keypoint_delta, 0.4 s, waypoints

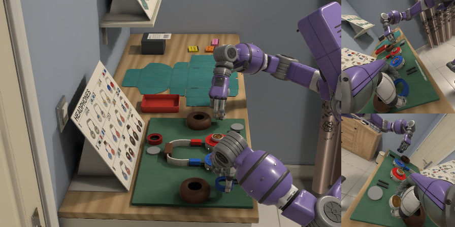R 160 930 1670, -2 100 -5, -32 -5 -95, 33, tips 15 22 124, 24 70 125, 6 70 125, -10 42 58. L 134 915 1232, -1 100 4, 13 5 -99, 47, tips 15 -15 124, 24 -76 125, 6 -77 125, -10 -43 56. Base. Camera 988, -1 48 87, 100 3 0

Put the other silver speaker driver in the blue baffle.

R494476457499499485502501516t501514497i499493498m500494498r500500499 L499496497507500515491502481t501485498i499507499m500508498r500501500 B500500500
